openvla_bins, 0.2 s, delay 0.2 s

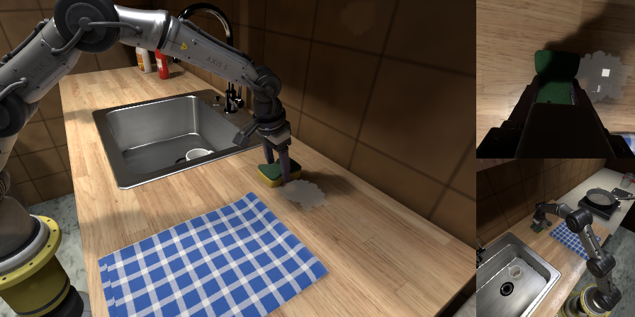R 101 31 657, 22 73 65, 52 47 -71, 48. Camera 1320, 0 -83 -56

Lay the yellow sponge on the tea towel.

133 132 121 128 128 128 147
